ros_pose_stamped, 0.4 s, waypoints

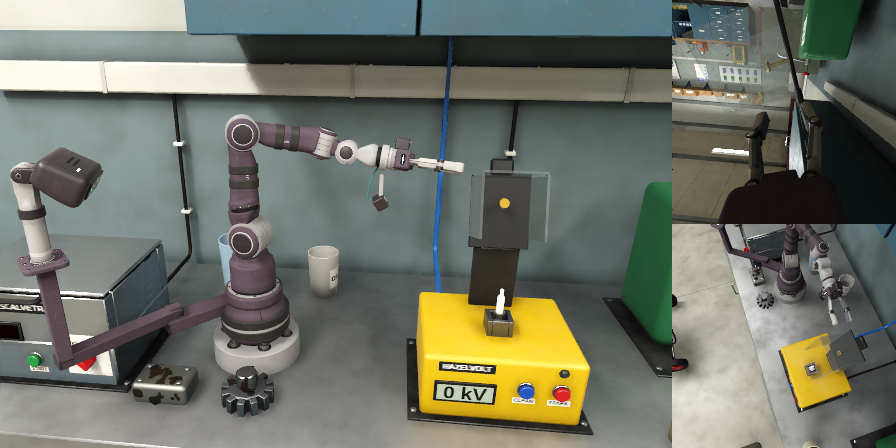R 229 283 1285, 74 66 -11, -66 68 -33, 42. Camera 804 -436 1534, -73 58 -37, 62 78 0
pose: {position: {x: 0.2293, y: 0.2832, z: 1.2853}, orientation: {x: -0.378, y: 0.642, z: 0.131, w: 0.655}}
gripper: {position: 0.0417}

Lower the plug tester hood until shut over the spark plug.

pose: {position: {x: 0.2498, y: 0.3424, z: 1.2946}, orientation: {x: -0.383, y: 0.609, z: 0.145, w: 0.679}}
